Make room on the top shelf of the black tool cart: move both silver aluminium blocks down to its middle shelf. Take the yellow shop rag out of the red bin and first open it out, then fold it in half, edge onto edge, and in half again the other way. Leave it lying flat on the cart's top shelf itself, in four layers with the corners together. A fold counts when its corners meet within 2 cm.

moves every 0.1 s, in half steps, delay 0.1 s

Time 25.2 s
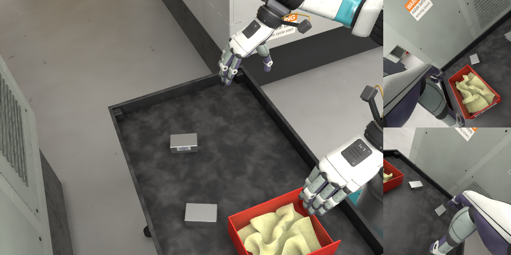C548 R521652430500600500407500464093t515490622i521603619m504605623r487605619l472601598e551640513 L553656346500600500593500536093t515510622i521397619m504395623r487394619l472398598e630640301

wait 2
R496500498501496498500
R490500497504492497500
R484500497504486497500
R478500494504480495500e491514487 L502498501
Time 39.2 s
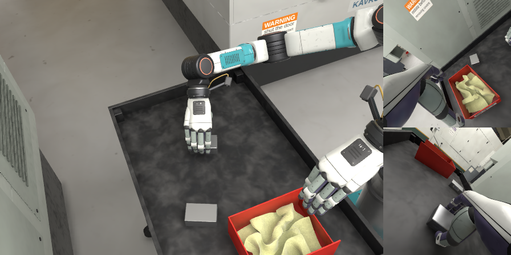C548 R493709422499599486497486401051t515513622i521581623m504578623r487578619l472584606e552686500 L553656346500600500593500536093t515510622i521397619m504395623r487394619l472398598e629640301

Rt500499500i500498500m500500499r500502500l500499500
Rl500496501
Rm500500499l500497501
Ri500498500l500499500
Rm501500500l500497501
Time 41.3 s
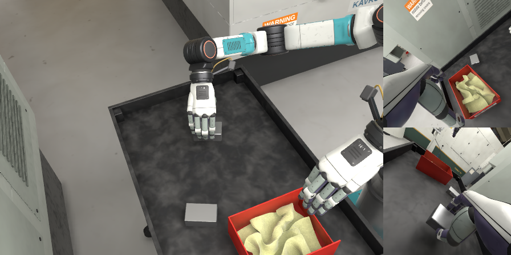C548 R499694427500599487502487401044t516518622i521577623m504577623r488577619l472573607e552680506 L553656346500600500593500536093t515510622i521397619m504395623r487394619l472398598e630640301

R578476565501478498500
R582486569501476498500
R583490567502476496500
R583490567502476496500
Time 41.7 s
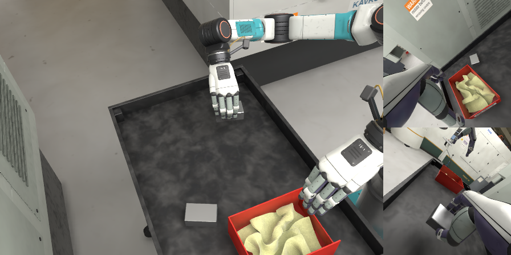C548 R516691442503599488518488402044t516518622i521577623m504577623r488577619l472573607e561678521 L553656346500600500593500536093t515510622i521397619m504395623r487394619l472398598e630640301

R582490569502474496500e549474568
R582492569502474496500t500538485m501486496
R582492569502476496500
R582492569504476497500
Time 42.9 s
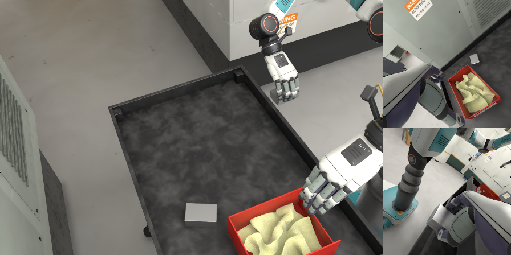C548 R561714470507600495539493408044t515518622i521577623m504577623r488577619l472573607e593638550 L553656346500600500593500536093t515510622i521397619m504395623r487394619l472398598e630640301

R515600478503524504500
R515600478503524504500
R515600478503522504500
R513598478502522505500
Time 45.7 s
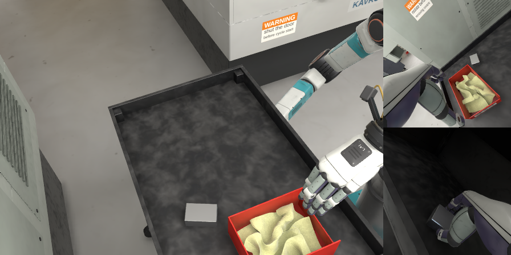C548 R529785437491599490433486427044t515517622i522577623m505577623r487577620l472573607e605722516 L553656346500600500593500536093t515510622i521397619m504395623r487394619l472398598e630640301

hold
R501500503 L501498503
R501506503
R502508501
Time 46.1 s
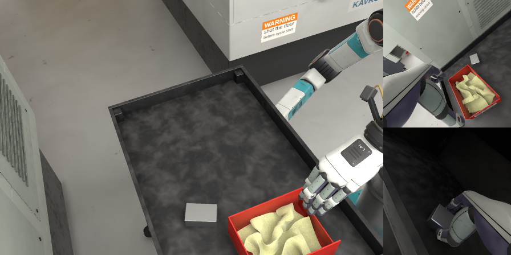C548 R529786437491599490433486427044t516517622i522577623m505576623r488577619l472573607e605722516 L553656346500600500593500536093t515510622i521397619m504395623r487394619l472398598e629640301

R500508500
R500508500
R502510501
R500498500
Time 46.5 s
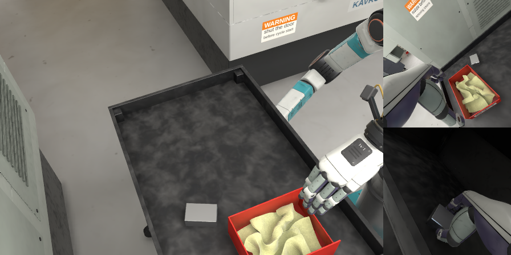C548 R529787437491599490433486427044t516517622i522577623m505576623r488577619l472573607e605722515 L553656346500600500593500536093t515510622i521397619m504395623r487394619l472398598e629640301

R502496501
hold
hold
hold
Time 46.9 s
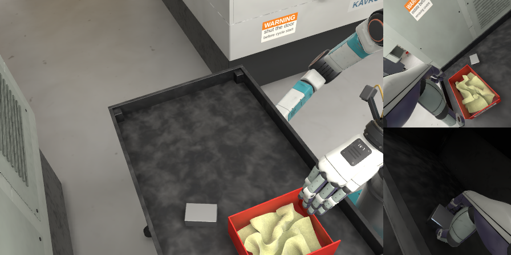C548 R529787437491599490433486427044t516517622i522577623m505576623r488577619l472573607e605722516 L553656346500600500593500536093t515510622i521397619m504395623r487394619l472398598e629640301

hold
Rt502538486i499480496m500486496l501500500
R502500501t501519496i499490499m500493499r500498500l501500500
Rt500499500i500501500m500501500r500501500l499500500
Rl499501500
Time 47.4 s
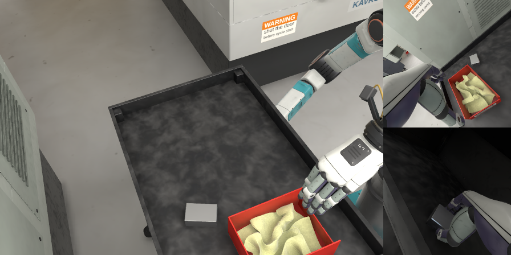C548 R529787437491599490433486427046t516516623i521578623m505577623r488577620l473573607e605722516 L552656346500600500593500536093t515510622i521397619m504395623r487394619l472398598e629640301

Rm500501500r500501500
R500500500t500500499i500501500r500501500l500502500 L502498501
Rt500499500m500501500r500502500l500502500
Rt500496500i500505500m500505500r500505500l501505499
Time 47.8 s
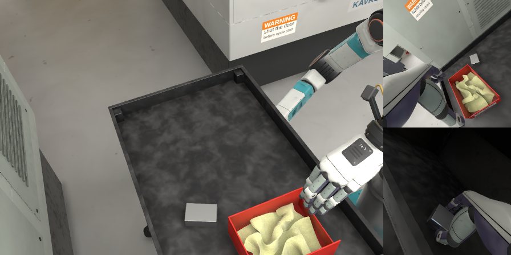C548 R529787437491599490433486427050t516514622i522579623m505578623r488579620l472575607e605722515 L553656346500600500593500536093t515510622i521397619m504395623r487394619l472398598e630640301

Rt500493500i500506500m500508500r500508500l501510498
Rt499492500i500508500m499510500r500510500l500512497
Rt499495500m499508500
Rt499499500m499504500r500503500l500505498
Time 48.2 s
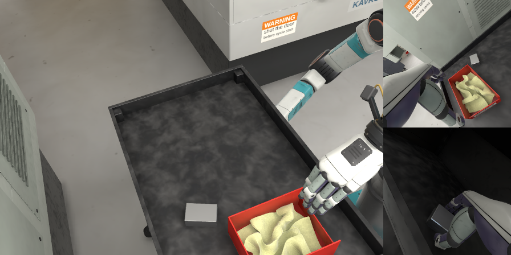C548 R529787437491599490433486427067t515506622i522588623m504589623r487589620l472587605e605722515 L553656346500600500593500536093t515510622i521397619m504395623r487394619l472398598e630640301

Rm500500499
Rm500498500r500499500
hold
Ri499500500
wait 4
R501498498
hold
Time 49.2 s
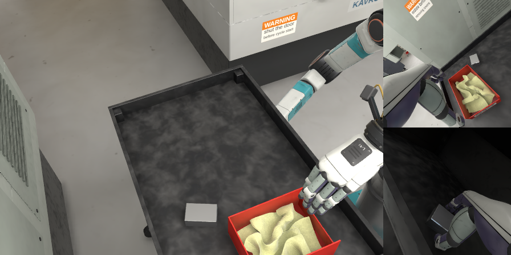C548 R529787437491599490433486427067t515507622i521588623m504588623r487589620l472589604e605723515 L553656346500600500593500536093t515510622i521397619m504395623r487394619l472398598e630640301

hold
R500496500499500502500
R502478501491500509500
R505456504481500515500
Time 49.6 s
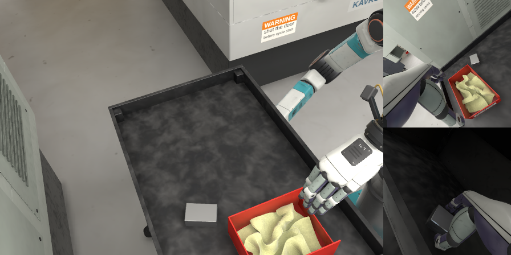C548 R529785437488598487433482428067t515507622i521588623m504588623r487589620l472589604e607722517 L553656346500600500593500536093t515510622i521397619m504395623r487394619l472398598e630640301

R507438508476498522500
R514432511474494525500
R537438525488480516500
R564452538504464506500
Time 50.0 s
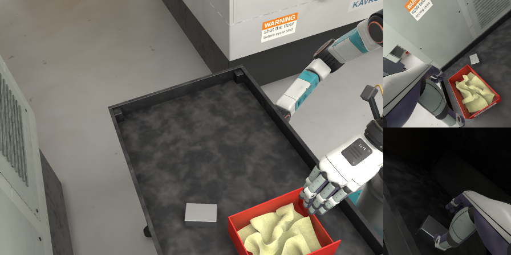C548 R533771440475593472443462427067t515507622i521588623m504588623r487589620l472589604e610713529 L553656346500600500593500536093t515510622i521397619m504395623r487394619l472398598e630640301

R579470543515454496500
R584482546525450490500
R584484552531450486500
R581478557529450485500
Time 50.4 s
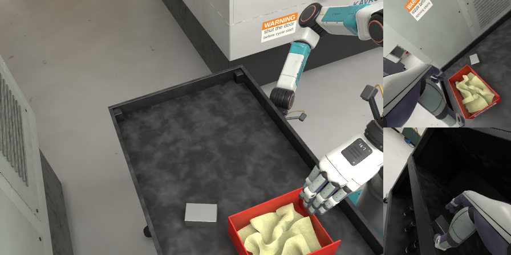C548 R551766449489597481472478407067t515507622i521588623m504588623r487589620l472589604e593683544 L553656346500600500593500536093t515510622i521397619m504395623r487394619l472398598e630640301

R572458557526450488500
R560436550521450488500
R540416542514454489500
R518402536508462493500 L500498500
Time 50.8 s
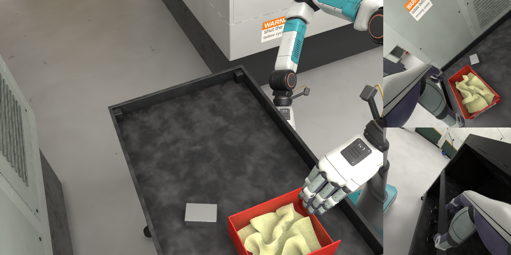C548 R564753461500600495506495400067t515507622i521588623m504588623r487589620l472589604e589662549 L553656347500600500593500536093t515510622i521397619m504395623r487394619l472398598e629640301

R499396529503470495500 L498500499
R489394523498474495500 L501500498
R487394522497474496500
R487394522497476496500
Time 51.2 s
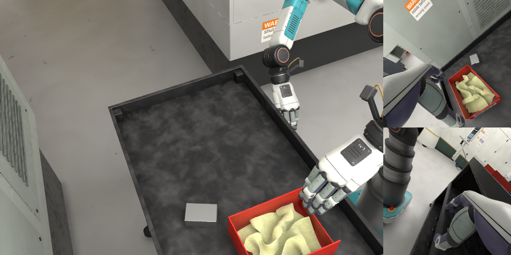C548 R563730467504600495527494404067t515507622i521588623m504588623r487589620l472589604e591646550 L553656346500600500593500536093t515510622i521397619m504395623r487394619l472398598e629640301

R487394522498476495500
R484394523498476495500
R481394520495478496500
R477394511494480495500t500498500i500502500m500502500r500502500l500502499
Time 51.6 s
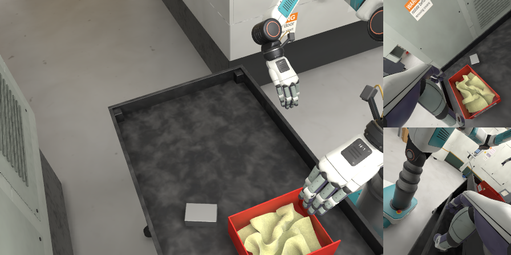C548 R560707471507600494543491410067t515507622i521588623m504588623r487589620l472589604e595638551 L553656346500600500593500536093t515510622i521397619m504395623r487394619l472398598e629640301

R464406487491484491500t500497500m500503500r500503500
R450422462488490488500i500502500
R440452440486500484500
R438480423484508483500
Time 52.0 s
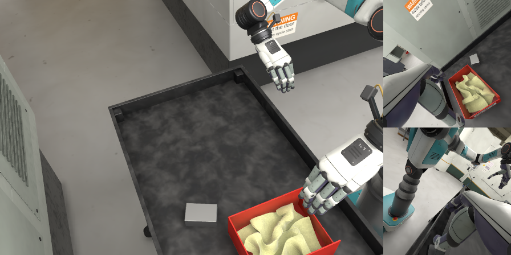C548 R550691463516598486548480414072t515504622i521590623m504591623r487592620l472591603e583658546 L553656346500600500593500536093t515510622i521397619m504395623r487394619l472398598e629640301

R438496412485512486500
R441502411487514489500
R442504409491516491500
R442504409492518494500
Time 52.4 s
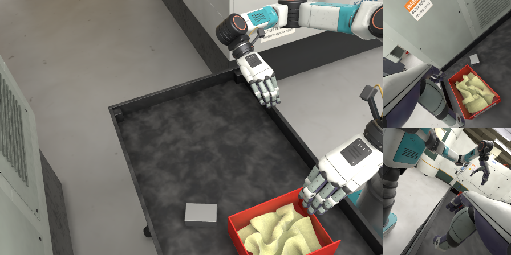C548 R537691444524594474536467413072t515504622i521590623m504591623r487592620l472591603e568678529 L553656346500600500593500536093t515510622i521397619m504395623r487394619l472398598e629640301

R442500409493518496500
R444498410496516498500
R445496408499518502500
R445496407503518504500
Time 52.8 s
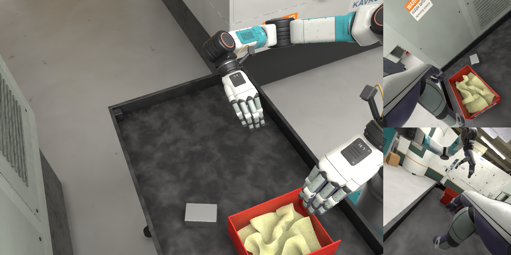C548 R524691423522592469524464410072t515504622i521590623m504591623r487592620l472591603e557684513 L553656346500600500593500536093t515510622i521397619m504395623r487394619l472398598e629640301

R445494407506518505500e456488425
R444492406509518509500
R445490408509518509500
R445490407509518509500
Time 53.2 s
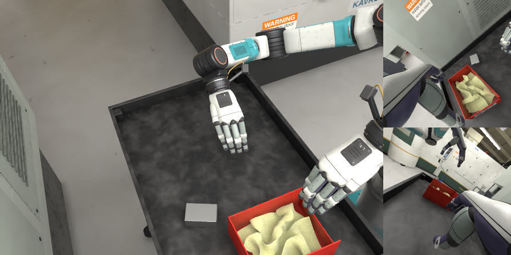C548 R512689402515595472514470405072t515504622i521590623m504591623r487592620l472591603e548680495 L553656346500600500593500536093t515510622i521397619m504395623r487394619l472398598e629640301

R445490407511518510500
R445488407511520510500
R448490410511518510500
R450490415511516510500
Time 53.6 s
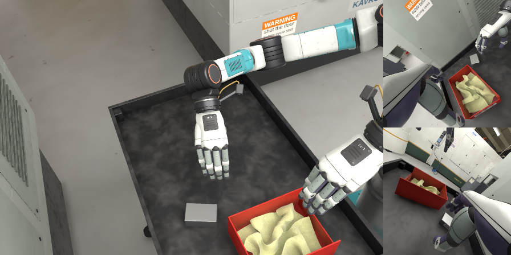C548 R500687382506598479502479402072t515504622i521590623m504591623r487592620l472591603e542673474 L553656346500600500593500536093t515510622i521397619m504395623r487394619l472398598e629640301

R455490424509516509500
R463492435507514508500
R469496449506510505500
R476494464505508504500
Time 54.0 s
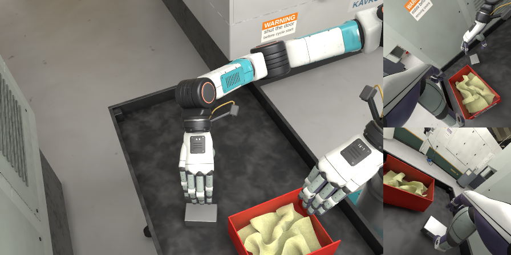C548 R491686368501599485494485401072t515504622i521590623m504591623r487592620l472591603e542665456 L552656346500600500593500536093t515510622i521397619m504395623r487394619l472398598e629640301

R489494481
hold
R497500501 L499500502
R497500501 L499498502
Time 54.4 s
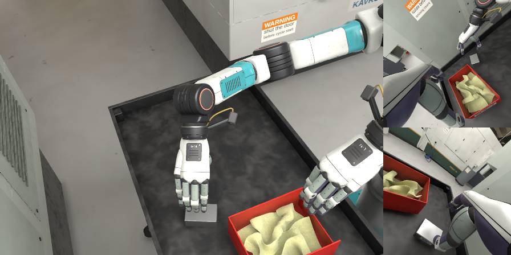C548 R490686365499599486492486401072t515504622i521590623m504591623r487592620l472591603e543663453 L553656346500600500593500536093t515510622i521397619m504395623r487394619l472398598e630640301

L500498500
R501502503
R502520501 L503500499
R501542498
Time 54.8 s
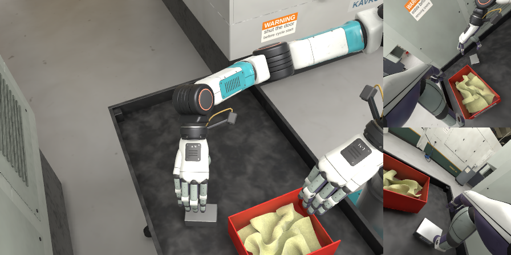C548 R490688365499599486492486401072t515504622i521590623m504591623r487592620l472591603e543664453 L553656346500600500593500536093t515510622i521397619m504395623r487394619l472398598e629640301

R500556496e505524507
R499562497500502500500
R499560502
R500556500
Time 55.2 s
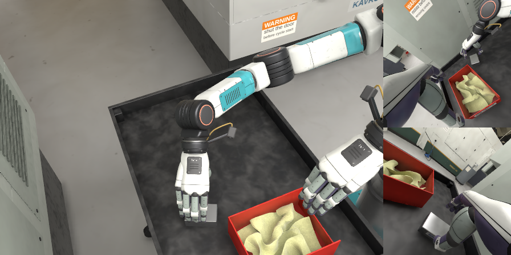C548 R489701365499599486491486401072t515504622i521590623m504591623r487592620l472591603e544670454 L553656346500600500593500536093t515510622i521397619m504395623r487394619l472398598e630640301

R500548500
R500538500
R502522501
hold
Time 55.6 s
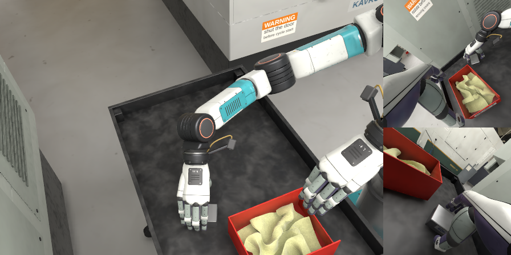C548 R489710365499599486491486401072t515504622i521590623m504591623r487592620l472591603e545674453 L553656346500600500593500536093t515510622i521397619m504395623r487394619l472398598e630640301

R500498500
Rt500503500i500498501m500499500r500499500l500499501
Rt500506500i500495501m500496500r500496500l500496501
Rm500495500
Ri500496500m500495500r500496500l500497501
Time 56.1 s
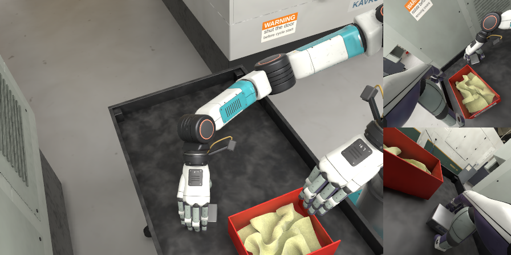C548 R489710365499599486491486401065t515508622i521587623m504588623r487589620l472589604e545674453 L553656346500600500593500536093t515510622i521397619m504395623r487394619l472398598e630640301

Rm500495500r500496500l500501500
Rt500501500i500498500m500495500r500496500
Rt500502500i500496500m500495500r500496500l500499501
Rt500503500i500496500m500494500r500496500l500496501
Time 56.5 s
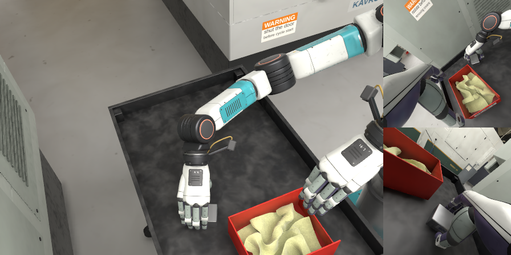C548 R489710365499599486491486401058t515510622i521584623m504582623r488585620l472589604e545674453 L553656346500600500593500536093t515510622i521397619m504395623r487394619l472398598e630640301

Rt500503500m500494500r500495500
Rt500503500i500497500m500494500r500495500l500497501
Rt500503500i500496500m500499500r500495500l500499500
Rt500503500i500496500r500495500
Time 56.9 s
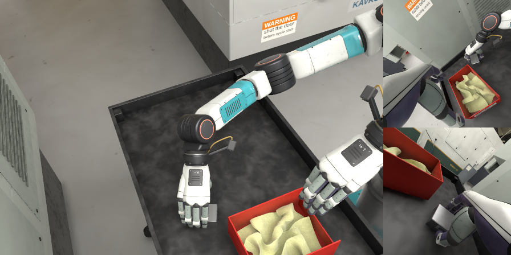C548 R489710365499599486491486401050t515514622i521579623m504577624r488579620l472584606e545674453 L553656346500600500593500536093t515510622i521397619m504395623r487394619l472398598e630640301

Rt500498500i500496500r500495500l500498501
Rt501507499m500495499r500499500l500497501
Rt502523495i500489499m500491498r500497499l500494502
Rt503537488i500482497m500488497r500495499l500491501
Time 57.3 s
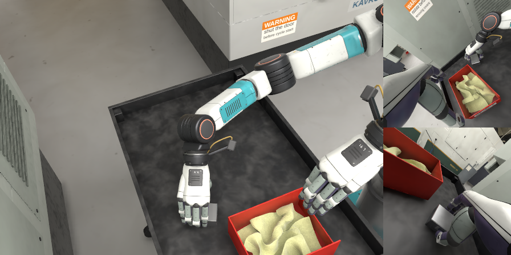C548 R489710365499599486491486401047t515515622i521576623m504576623r487577620l472581607e545674453 L553656346500600500593500536093t515510622i521397619m504395623r487394619l472398598e630640301

Rt503539486i500480496m500488496
Rt503540485i500478495m500486496l500495501
Rr501494499l500496500
R502498501499500502500t503539486
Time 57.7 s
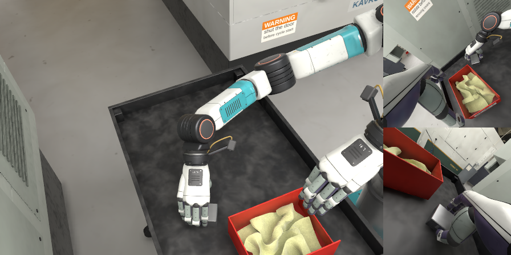C548 R489710365499599486491486401044t516516622i521576623m504576623r487576619l472573608e545674453 L553656346500600500593500536093t515510622i521397619m504395623r487394619l472398598e630640301

Rm501485496
hold
R500496500
R502476501
R502452501
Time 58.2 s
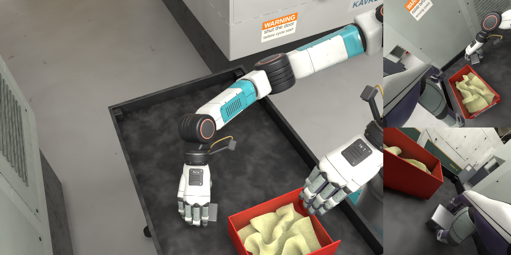C548 R489709365499599486491486401044t516516622i521575623m504575623r488576619l472570607e544674454 L553656346500600500593500536093t515510622i521397619m504395623r487394619l472398598e630641301

R504426502500500500500
R509414504
R522412519496494498500 L502498501
R539424539493490496500e489490559
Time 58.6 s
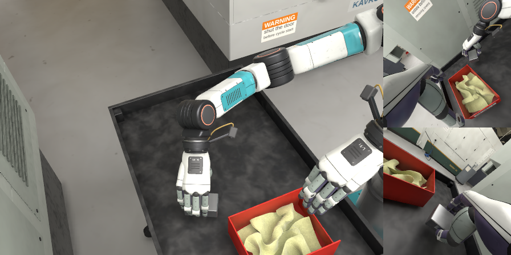C548 R491693366499599486492486401044t516516622i521575623m504575623r488575619l472570607e543667457 L553656346500600500593500536093t515510622i521397619m504395623r487394619l472398598e629640301

R557452561488486497500e494516586
R570480576487480496500t501540485i499479496m500487497e504540600
R575494583485478495500e514548603
R577498584485480495500e521546599 L500500500
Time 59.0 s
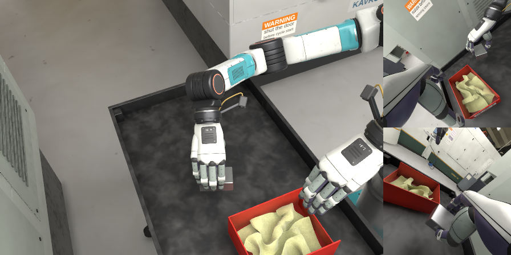C548 R504685379503597477503477403044t516516622i521575623m504575623r488575619l472570607e543674478 L553656346500600500593500536093t515510622i521397619m504395623r487394619l472398598e630640301

R578498582486480493500e527540595
R577498584486480493500e531534591
R575498583486478493500e537530587
R577498584486478493500e541526585
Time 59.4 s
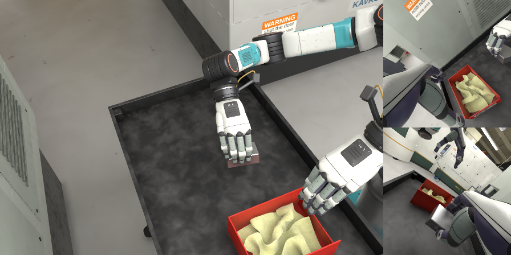C548 R520685397511594467516466407044t516516622i521575623m504575623r488575619l472570607e550682498 L552656346500600500593500536093t515510622i521397619m504395623r487394619l472398598e629640301

R576498582487478496500e546522583
R576500582487480496500e550516580
R576498582486480493500e554510580
R576498582486478493500e558504577
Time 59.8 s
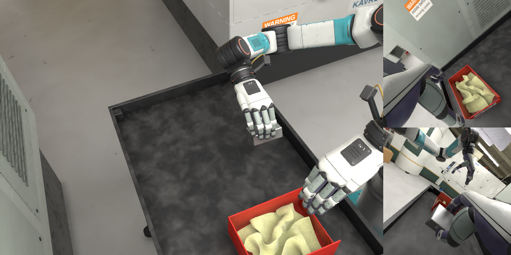C548 R537684415519590460529456415044t515516622i521575623m504575623r488575619l472570607e561686517 L553656346500600500593500536093t515510622i521397619m504395623r487394619l472398598e629641301

R574500581485478495500e561498575
R577504580485480495500e566490575
R579516576487482494500e573480578
R576530568491488496500
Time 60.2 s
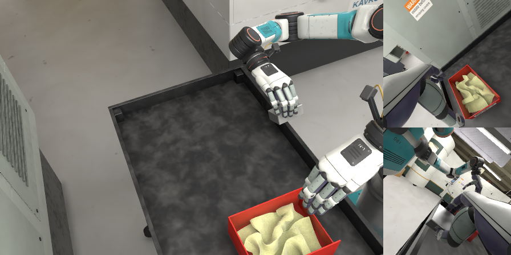C548 R554685433528584453539446426044t515516622i521575623m504575623r488575619l472570607e576683534 L553656346500600500593500536093t515510622i521397619m504395623r487394619l472398598e629641301

R568552551494496499500
R561572534497504501500e562430559
R548588515502510501500e544438542
R535594497505516503500e528472520
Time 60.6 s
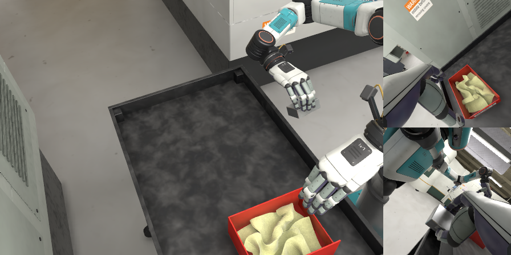C548 R568698442528582450540443428044t515516622i521575623m504575623r488575619l472570607e590671547 L553656346500600500593500536093t515510622i521397619m504395623r487394619l472398598e629640301

R529598487506520505500e524504510
R527602486508522506500e524518505
R526602484508524506500e524530501
R525600481508524506500e524540496
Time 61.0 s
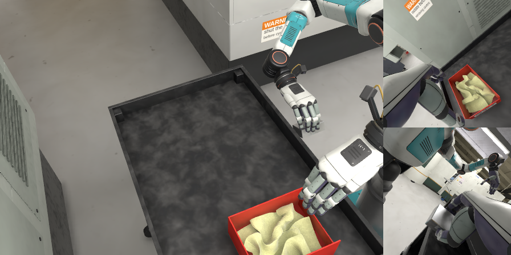C548 R574722439518585451529448420044t515516622i521575623m504575623r488575619l472570607e596675548 L553656346500600500593500536093t515510622i521397619m504395623r487394619l472398598e629640301

R524600483508524506500e526546493
R524600483508524506500e526550488
R516600477506526505500e527560482
R502598470506528505500e519566474
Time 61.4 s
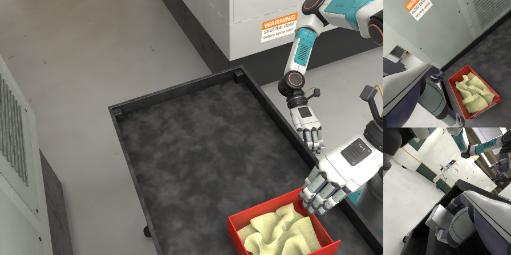C548 R579745435505589454516454413044t515516622i521575623m504575623r488575619l472570607e602688546 L553656346500600500593500536093t515510622i521397619m504395623r487394619l472398598e629640301

R478584458505532503500
R453566446502536501500
R434544439497536501500t500540485m501486496
R421526439496534500500
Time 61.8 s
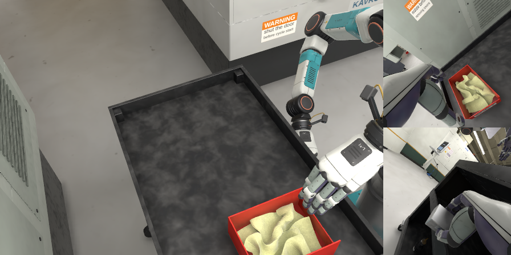C548 R572763425493590456494456410044t515516622i521575623m504575623r488575619l472570607e603705535 L553656346500600500593500536093t515510622i521397619m504395623r487394619l472398598e629641301

R414516440495534497500
R412514439495534497500
R416516444499532497500e538582396
R425520448504528495500e531572391
